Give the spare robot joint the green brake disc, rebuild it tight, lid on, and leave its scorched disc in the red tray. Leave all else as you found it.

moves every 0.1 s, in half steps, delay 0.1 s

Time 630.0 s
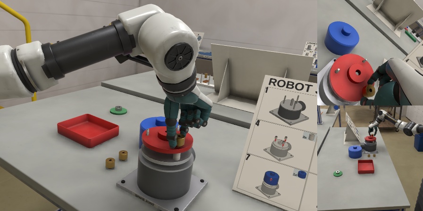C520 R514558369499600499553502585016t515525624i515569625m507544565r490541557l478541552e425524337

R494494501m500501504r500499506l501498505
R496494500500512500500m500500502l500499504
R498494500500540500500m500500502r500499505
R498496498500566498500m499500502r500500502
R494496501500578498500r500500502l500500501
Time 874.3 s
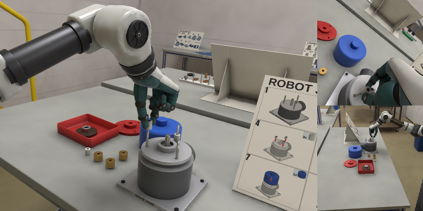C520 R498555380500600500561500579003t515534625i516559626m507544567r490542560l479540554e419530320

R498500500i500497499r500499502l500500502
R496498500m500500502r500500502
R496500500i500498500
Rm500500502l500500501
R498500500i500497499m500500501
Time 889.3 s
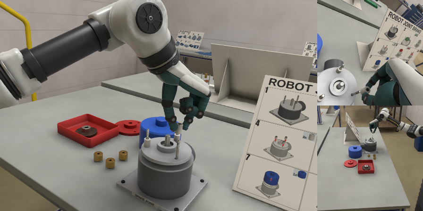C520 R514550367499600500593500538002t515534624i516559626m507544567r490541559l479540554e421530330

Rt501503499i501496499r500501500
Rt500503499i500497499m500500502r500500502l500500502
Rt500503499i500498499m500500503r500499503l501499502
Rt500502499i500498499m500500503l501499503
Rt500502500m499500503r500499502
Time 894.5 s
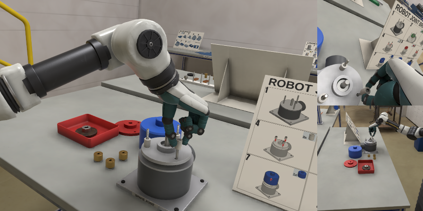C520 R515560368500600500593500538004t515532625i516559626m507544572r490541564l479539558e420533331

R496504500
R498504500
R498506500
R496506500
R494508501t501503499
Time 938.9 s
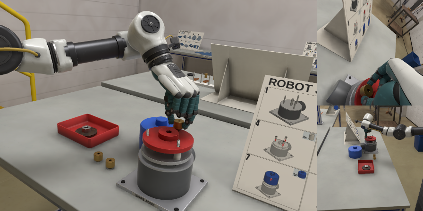C520 R516557388500600500579500439012t514528624i515565626m507544566r490542560l479541554e419520377

Ri500504500m500498504
Rm500499504
Rt501500500m499500505r500500502l500500502
R496498500
R496500502500498500500r499500502l500500502
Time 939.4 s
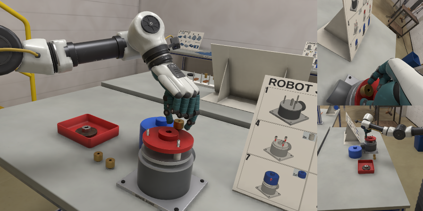C520 R516557388500600500579500439019t514523624i515571626m507543571r490542562l479540556e419520377

R494498503502480500500i500499500r499500502l500500502
R494496499502456500500
R494496497500440500500
R496494496500428500500r500499501l500499501
R498494498500414500500
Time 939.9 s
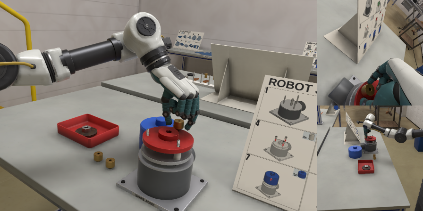C520 R516558388499600500592501460018t515523624i515570626m506543574r489542565l478540559e419529371

R498496498500404500500
R496496500502402500500r501499501
R496494500502428498500
R496492498502464498500
R496496500
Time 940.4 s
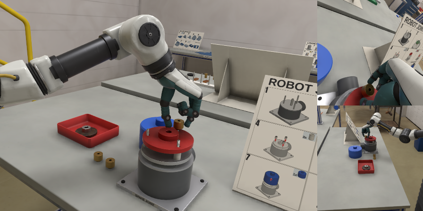C520 R516558388500600499595501532018t515524624i515570626m506543574r490540566l478539560e420533355

Rt499500500
hold
Rt500505500i500494500
Rt500505500
Rt500505500i500494500
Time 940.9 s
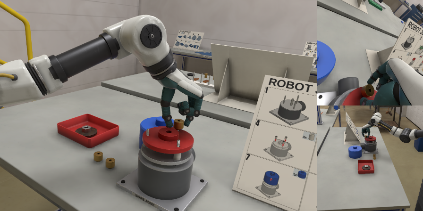C520 R516558388500600500593500536015t515526624i515568626m506543574r490540566l478539560e421533354

Rt500501499i500497499
Rt500505499i500493498m500501499r500500499l501500499
Rt500510497i501489496m500500497r500500497l501500497
Rt501513497i502486496
Rm500500497r500500497l501500497
Rm500500497r500500497l501500497
Rm500500497
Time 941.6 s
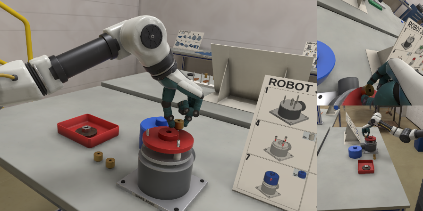C520 R516558388500600500593500536008t515530624i515564625m506543571r491540563l479539557e421533354

R496494498500512500500m500500497r500500497l500500498
R498496498500546500500m500500497r499500497l500500498
R498496500500580500500
R498496500500596500500m500500497r500501498l500501498
R496496500500596500500
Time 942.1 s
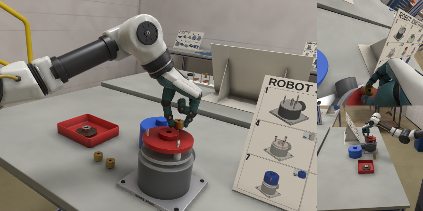C520 R516558388499600500600501509008t515530624i516563625m506544566r490540559l479539553e420534359

R496496498500582500500
R498496498498568500500t502512496m500501498r499501499l500501499
R498496498498560500500
R496494498498540498500
Rt504514496m500501500r500501499l500501499
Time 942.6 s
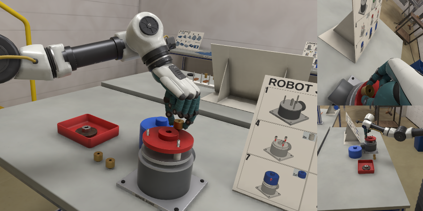C520 R517558388499600501583501445009t514529624i516562625m506544563r490541557l479541552e419522376

hold
hold
Rt502508498i501494498
Rt500501500i500499500
Rt499498500i500502500
Rt500496500i500504500
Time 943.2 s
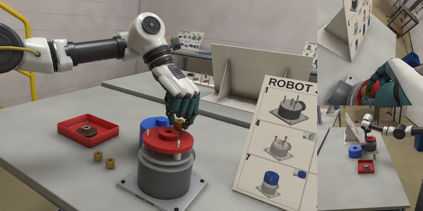C520 R517558388500600500579500439011t514528624i516563625m506545563r490542556l478542551e419519378

R494496499t500496500i500504500l500500501
hold
Ri500503500m500499504r500499502l500498504
Rt501499500m500499506r500498506l500499503
Ri499502500m500500506r500500505l501498505
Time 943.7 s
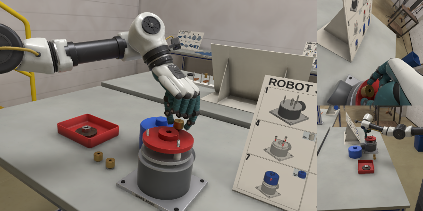C520 R517558388500600500579500439018t514524624i516568625m506545565r490541558l478540553e419519378

R494496499m500500506r500500503l501500503
R492496499500490500500m500500502r500500502l500500503
R494496499500468500500m500500502r500500502l500500502
R494494499500448500500m500500502r500500502
R496494498500434500500r500500502l500500501
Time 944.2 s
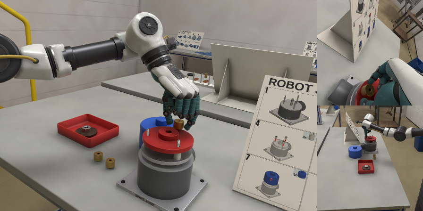C520 R516558388500600500587500450019t514524624i515570625m506544571r490541563l478540558e419524375

R496494498500420500500m500500502r500500502l500500501
R496494498502408500500m500500502
R494494499502402500500r500500501l501499501
R496494498502412500500
R496494498502446500500
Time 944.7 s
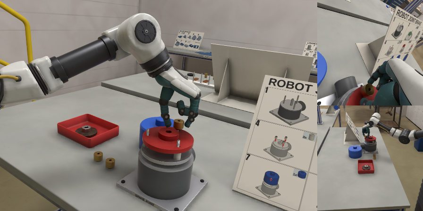C520 R516558388500600499598501521018t514524624i515570625m506544574r490541565l479539559e420534358

hold
hold
R498496500500500500500
Rt500503500i500497500
Rt500504500i500496500
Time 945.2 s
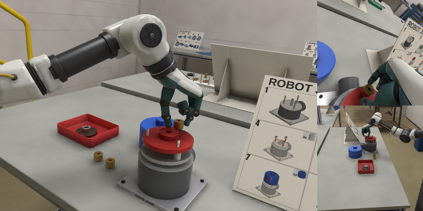C520 R516557388499600500593501536018t515524624i515570625m506544574r490541566l479539560e421533354

Ri500495500
Rt500503500i500495500
Rt500503500i500499500
Rt500501500i500498499
Rt500504499i501494498m500500499r500500499l500500499
Rt500505499i501492498m500500497r500500497l500500497
Rt500503499i501494499l501500497
Rt500504499i501494499m500500497r500500497
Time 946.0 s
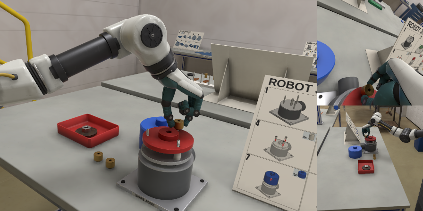C520 R516558388499600500593501536010t515529624i515565625m506544573r490541565l479539558e421533354

R494496499m500500497r500500497l501501497
Rm500500497l500500498
R494496499500502500500i501493498m500500497r500500497l500500498
R496496500500530500500t500505499i501491498m500500497l500501498
R496498500500566500500t500507498i501490497m500500497r500501497l500501498
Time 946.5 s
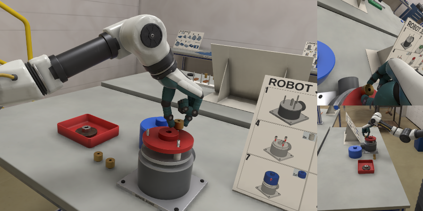C520 R516558388499600500594501535010t515530624i515565625m507544568r490540560l479539555e421533354

R496498500500592500500t501508498i502489497m500500497
R494498501500600500500t502510498i502488497m500500497l500501498
R494496501498590500500t503511497i502487496r499501498
R494496501498578500500m500501498
R496498498498568500500l500501499
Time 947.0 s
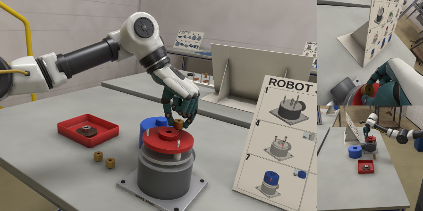C520 R516558388499600501595501468009t514531624i516564625m507544564r490541557l479541552e419531368

R494496499498548498500r500501499
hold
hold
R494496499500502500500
Rt502510498i501489497
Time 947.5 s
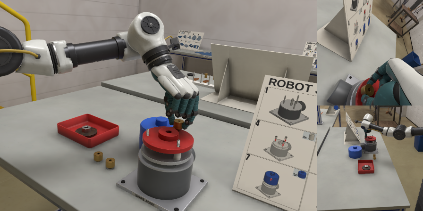C520 R516558388500600500579500439009t515531624i516564625m507545563r490543556l478542551e419521377

R494496501500500500500
Rt501506498i501492498
Rt500501499i500498499
Rt500498500i501501500
Rt500496500i500503500
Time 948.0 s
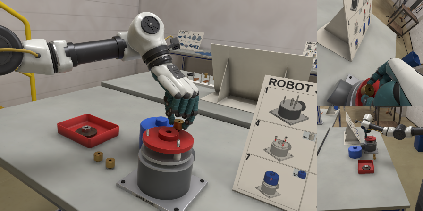C520 R516558388500600500579501439010t515530623i515565625m507545563r490543556l478542551e419520377

hold
hold
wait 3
Rt500499500m500500501r500500501
R498496496500494500500t500498501i500501500m500499505r500497503l500499501
R498496496500472500500m500499506r500498506l501498505
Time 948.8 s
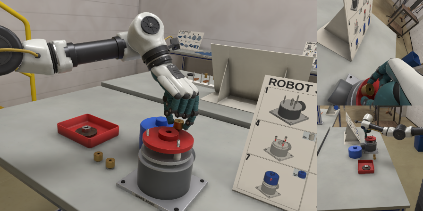C520 R516558388500600500579501439015t515526623i515568625m507545563r490542556l478542551e419520377

R496496498500450500500i500502500m500500506r500499504l500498504
R494496499500436500500t500499500m499501504r500500506l501499506
R496494498502424500500m499501503l500499504
R496496498502410500500r500500504l500499504
R496494498502402500500m500500502r500500502l500500502
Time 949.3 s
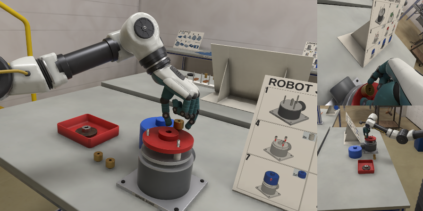C520 R516558388499600500599501483019t515524624i515570625m506545571r490540564l479539558e419532367

R496494498500406498500
R496492500502440498500
R496496500502474500500m500500501
hold
Rm500499501
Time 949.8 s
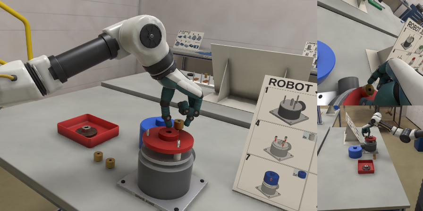C520 R516558388500600500593500536019t515524624i515570625m506545572r490540566l479539559e421533354

hold
Rt500504500i500496500m500499502
hold
Rt500504500i500496500
Rt500504500i500496500
Rt500499500i500499500
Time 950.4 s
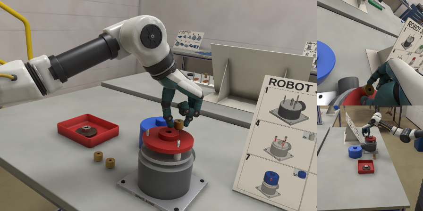C520 R516558388500600500593500536012t515528624i515567625m506543574r490540566l479539559e421533353

Rt500504499i500495499m500500499
Rt501509497i501490497m500500497r500500497l500500497
Rt501513496i502487496l501500497
Rm500500497r500500497
Rt501512497i502487496m500500497r500500497l501501498
Rm500500497l500500498
Rt500510498i501489497m500500497r500500497l500500498
R496494500500520500500t500505499i501494499m500500497r500500497l500500498
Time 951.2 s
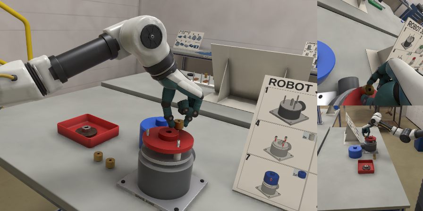C520 R516558388500600500593500536009t516530624i516565625m506543569r490540561l479540555e421533353

R496494500500556500500t500504499i501495499m500500497l500501498
R496496500500586500500m500500497r500501498
R496496500500598500500t501505499i500494499m500501498l500501499
R496496500498594500500t501506498i500493498m500501498r500501499l500501499
R496496498498580500500t502508498i500492498r500501499l500501499
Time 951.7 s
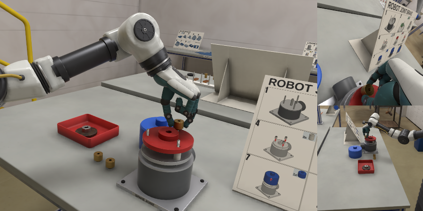C520 R516558388499600501599501488009t514530624i516565625m506544565r490541558l479541553e419533363

R496498498498568500500t502509497i501490497m500501499l500501499
R496496498498554498500t503511497i502488497r499501499
R496496498498532498500t503512497
Rt503513497m500500499r500501499
Rr500501499
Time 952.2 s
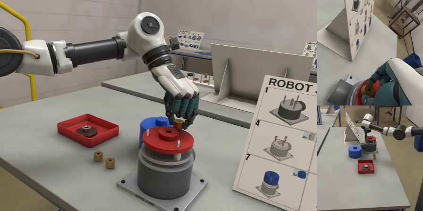C520 R517558388500600500579500439009t514530623i516564625m506545563r490542557l478542551e419520377

hold
Rt503511497i501490497
Rt501505499i500496499
Rt500499500i500501500
Rt500497500i500503500
Rt500496500i500504500
hold
Rt500497500m500500501r500499501l500500501
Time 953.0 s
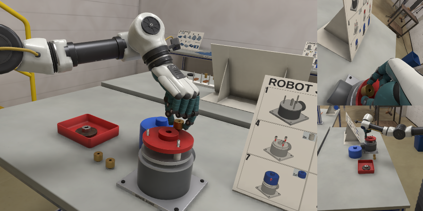C520 R517558388500600500579500439013t514527624i516566625m506545562r490543556l478542551e419520378

Rt501498500i500502500m500499506r500498504l501498503
Rm500498507r500499503l501497504
Rt501499500m500498508r500499507l500499504
R494496499500498500500m500500506l500500503
R494496499500480500500m500500502l500500503
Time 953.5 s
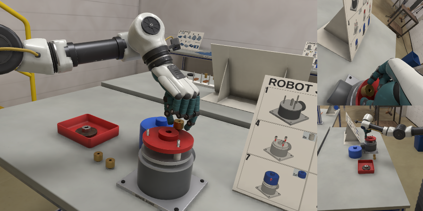C520 R517558388500600500579500439017t515525624i516569625m506543570r490541560l479540555e419520378

R496496498500456500500i499500500m500500502r500500502
R496496496500440500500m500500502r500500502l500500502
R496494496502428500500
R494494499502414500500l500500501
R496494498500404500500
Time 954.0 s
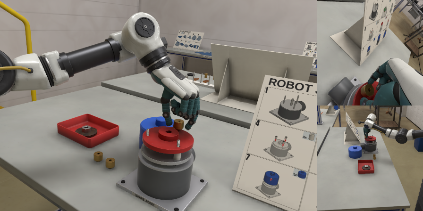C520 R516558388499600500596501472017t515524624i515570625m507543574r490541566l478540559e419531368

R496494500500400500500
R498494500502426500500
R498496500502464500500
R496496500502492500500
R496496500
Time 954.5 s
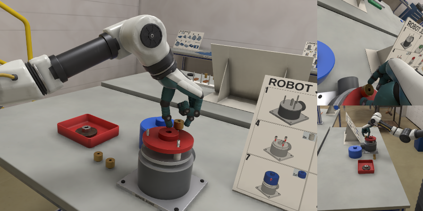C520 R516558388500600499593500536017t516524624i515570625m507543574r490541566l478540559e421533354

hold
Rt499504500i500496500
hold
Ri500495500
Rt500503500i500496500
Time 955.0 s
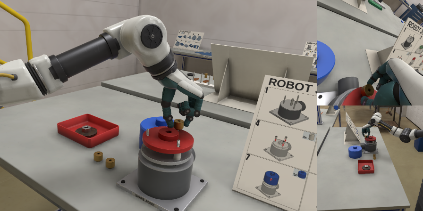C520 R516558388500600500593500536013t515527624i515567625m507543574r490541566l478540559e421533354

Rt501500500i500499500
Rt501505499i501494498m500501499r500500499l501500499
Rt501511497i502489496m500500497r500500497l501500497
Rt501513497i502487496
Rt501512497m500500497r500500497
Rm500500497r500500497l500500498
Ri502488497m500500497l500500498
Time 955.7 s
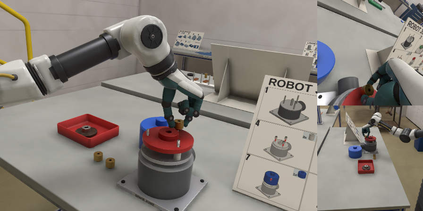C520 R516558388500600500593500536009t515530624i515564625m507543571r490541563l479540556e421533354

Rm500500497r500500497l500501498
R496496500500510500500
R496496500500544500500m500500497r500501497l500501498
R494496501500578500500
R494496501500596500500m500500497r500501497l500501498
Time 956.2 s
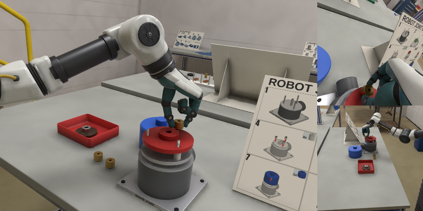C520 R516558388499600500598501518009t514530624i516564625m507544566r490541559l479541553e420534356

R496494500500598500500
R496494500498586500500
R496496498498574500500t503511497m500501498r500501499l500500499
R494496499498560500500
R494494499498538498500
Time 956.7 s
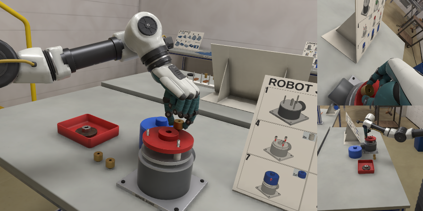C520 R516558388499600501585501448009t514530624i516563625m507544563r490542556l478542551e419526373

Rt504512497m500501500r499501499
hold
hold
hold
hold
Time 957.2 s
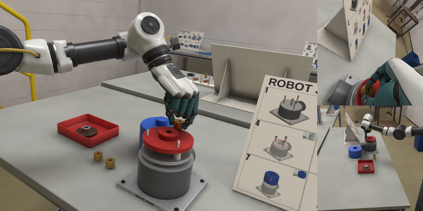C520 R516558388500600500579500439009t515530624i516564625m507545563r489543556l478542551e419520377

hold
R494494499
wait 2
Rt503508498i501492498
Rt501502499i500498499
Rt500499500i500501500
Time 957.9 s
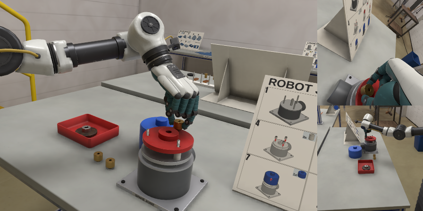C520 R516558388500600500579500439010t515530624i516564625m507545563r489543556l478542551e419521377

Rt500497500i500503500
Rt500496500i500504500
hold
Rt500497500m500499503r500499502l500499501
Rm500499506r500498506l501497503
Rt500498500r500499504l501498505
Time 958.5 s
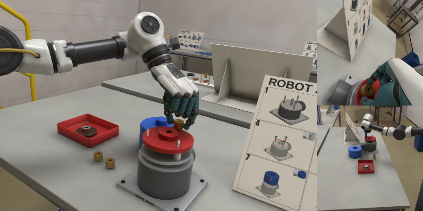C520 R516558388500600500579500439016t515526624i516569625m507545563r490543556l478541551e419521377

R494496499i499501500m499500506r501497504
R494498499500494500500m499500505r500499505
R494498499500472500500m500500502l500501503
R496496498500450500500m500500502
R496494498500434500500m500500502r500500502l500500502
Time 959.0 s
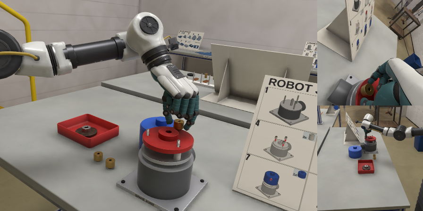C520 R516558388500600500583500444018t515524624i515570625m506544572r490540564l479539556e419524376

R496494498502420500500r500500501l500500501
R496496498502408500500m500500502l500500501
R496496498502400500500
R496494500502408500500
R496494500502442500500l501499501
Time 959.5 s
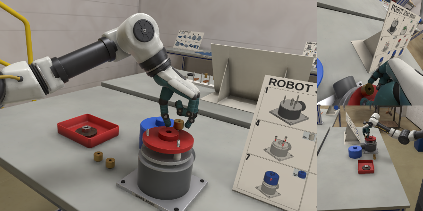C520 R516558388499600500599501511018t515524624i515570625m506544574r490540566l478540559e419535358

R496496500502478500500
R496496500t500500501
hold
hold
hold
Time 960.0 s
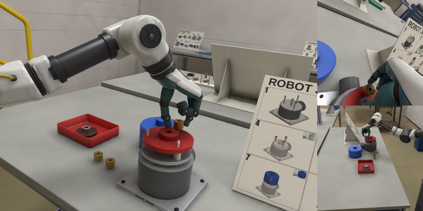C520 R515558388499600500593501536018t515524625i515570625m506544574r490540566l479539560e421534353

hold
R498498498
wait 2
Rt498499499
hold
Rt498501499
Rt499504500i500495500
Rt499503500
Rt500503500i500495500
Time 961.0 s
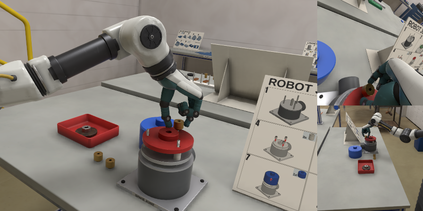C520 R516558388499600500593501536017t515525624i515570625m506544574r490540566l479539560e421533353

Rt500503500i501500500
Ri500501500
Rt500503501
Rt500502500i500494499m500500499
Rt501507498i502487497m500500497r500501498l500500498
Rt501512496i502483496r500500497
Rm500500497l501500497
Rt501512496m500500497r500500497
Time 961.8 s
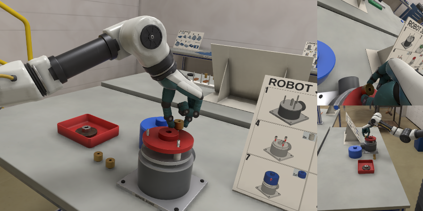C520 R516558388499600500593500536009t516530624i515565625m506544572r490540564l479539558e421533353

Rm500500497r500500497l501501497
Rm500500497
Rt500511497m500500497r500500497l500500498
R496494500500522500500m500500497l500500498
R496494498500560500500
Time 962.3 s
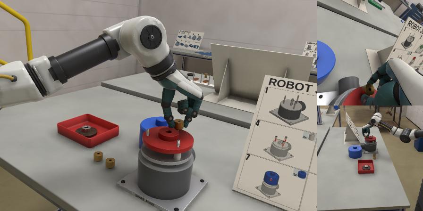C520 R516558388499600500594500535009t516531624i515565625m507544567r490540560l479540554e421534353

R494496501500588500500m500500497r500501498l500501498
R494496501498600500500
R496494500498592500500
R494494499498582500500t503512497m500501499r500501499l500501499
R496494498498572500500
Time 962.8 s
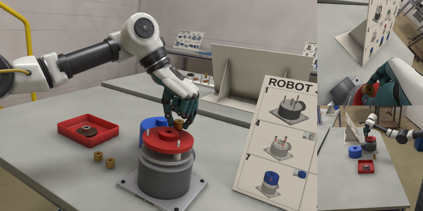C520 R516558388499600501593501464009t514531624i515564625m507544564r490541558l479541552e419531368

R494494499498552500500
Rr500501499
hold
hold
Rt502508498i501491498
Rt500502499i500497499
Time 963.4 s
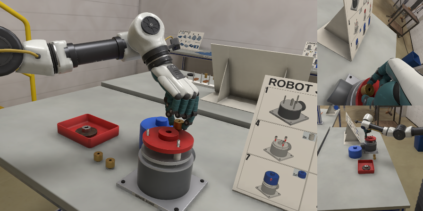C520 R516558388499600500579501439009t514531624i515564625m507545563r490542556l478541551e419521377

Rt500499500i500501500
Rt500497500i500503500
Rt500495500i500504500
hold
Rm500500502r500499502l500499501
Ri500501500m500499505l500499504
